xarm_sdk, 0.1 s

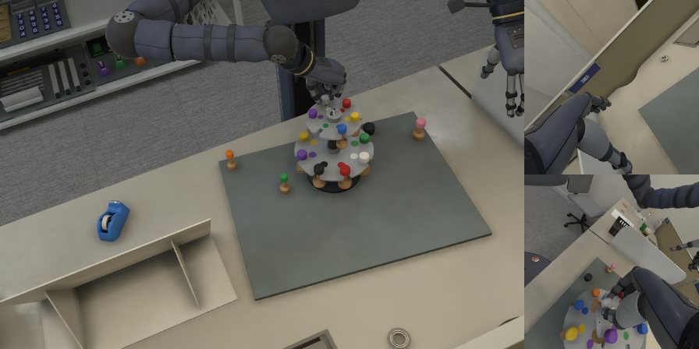R 395 -61 226, 0 0 -100, -13 99 0, 6, tips 15 31 124, 16 60 125, 7 45 62, -11 43 56, -22 42 51. L 571 250 302, 0 0 -100, -100 0 0, 96, tips 15 12 123, 21 -106 124, 4 -106 125, -13 -107 122, -28 -104 102. Camera 1249 -313 1045, -63 6 -77, 21 97 -10
right.set_servo_cartesian([394.6, -61.0, 226.5, 179.9, -0.1, -172.6])
right.set_gripper_position(57)
right.move_thumb(15.1, 31.3, 124.3)
right.move_index(15.5, 60.5, 125.4)
right.move_middle(6.9, 44.9, 62.3)
right.move_ring(-10.5, 42.7, 55.8)
right.move_little(-22.0, 41.5, 50.9)
left.set_servo_cartesian([570.6, 250.2, 302.2, 179.9, 0.0, -90.0])
left.set_gripper_position(850)
left.move_thumb(15.0, 12.0, 123.1)
left.move_index(21.1, -105.7, 124.2)
left.move_middle(4.0, -106.2, 125.3)
left.move_ring(-12.5, -106.9, 121.5)
left.move_little(-28.1, -104.4, 102.2)

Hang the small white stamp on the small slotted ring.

right.set_servo_cartesian([398.8, -60.8, 223.4, 179.9, 0.0, -172.6])
right.set_gripper_position(0)
right.move_thumb(16.9, 46.2, 119.7)
right.move_index(18.0, 45.9, 120.4)
right.move_middle(6.8, 44.4, 62.5)
right.move_ring(-10.8, 43.0, 55.4)
right.move_little(-21.5, 41.5, 50.9)
left.set_servo_cartesian([570.4, 250.1, 302.4, 179.9, 0.0, -90.0])
